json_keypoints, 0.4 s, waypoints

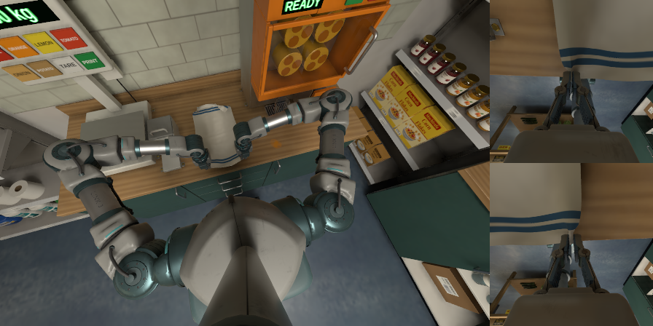R 365 -97 59, 0 0 -100, -1 -100 0, 8. L 362 87 59, 0 -1 -100, 0 -100 1, 2. Base. Head -16 69. Camera 50 -15 808, 35 -10 -93, -27 -96 0
{"right": {"points": [365.1, -97.4, 178.9, 365.3, -83.2, 58.9, 365.0, -110.8, 58.8]}, "left": {"points": [361.8, 87.8, 178.5, 361.7, 75.9, 58.6, 361.7, 98.1, 58.5]}, "base": [0.0, 0.0, 0.000], "head": [-0.273, 1.200]}

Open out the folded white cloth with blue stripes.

{"right": {"points": [331.6, -91.4, 323.7, 343.2, -77.5, 204.3, 343.0, -104.7, 204.2]}, "left": {"points": [330.8, 95.9, 323.4, 341.4, 85.7, 203.9, 341.3, 106.3, 203.9]}, "base": [-0.1, 0.0, 0.000]}
